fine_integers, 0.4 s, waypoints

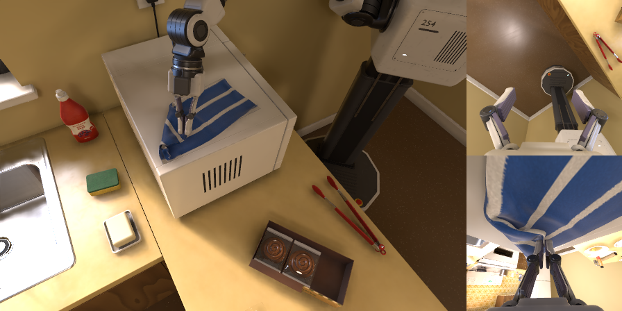R 645 -625 307, 49 6 -87, -11 99 0, 3. L 565 247 400, 0 0 -100, 0 -100 0, 96. Camera 1034 -419 844, -54 -12 -84, -27 96 4
64483,-62533,30693,-1516,26189,376,268,56452,24676,40006,-31404,2,40,9600

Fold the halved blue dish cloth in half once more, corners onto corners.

62020,-61140,36693,-4267,26220,982,280,56420,24688,40014,-31416,0,16,9600
